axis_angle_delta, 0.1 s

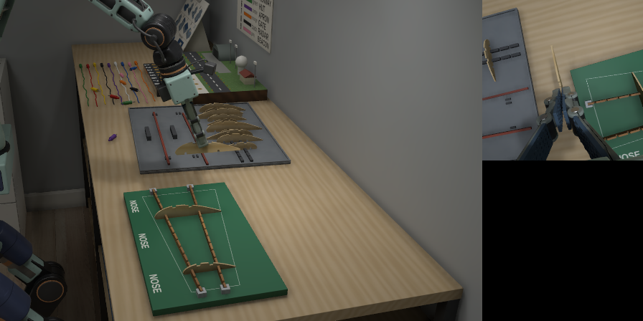R 554 -148 978, 34 -1 -94, -2 -100 0, 2. Base. Camera 250 -1455 1537, 27 87 -42, 96 -28 3

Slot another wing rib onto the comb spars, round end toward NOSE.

position: -3.0 -4.2 -0.5; rotation: -0.08 0.80 0.59 0.6; gripper: 0.0
base: 0.0 0.0 0.0
